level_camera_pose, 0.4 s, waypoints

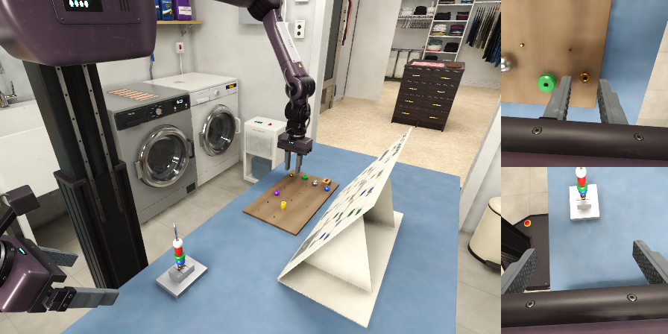R -249 349 299, 39 74 55, 81 0 -58, 110. L 153 469 884, 0 100 0, -81 -1 58, 30. Base. Camera 510, 0 47 88, 100 0 0
R438587325539574555581500442110 L538617471500600500419499558030 B500500500

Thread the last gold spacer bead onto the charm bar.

L538622471500600501419499558030
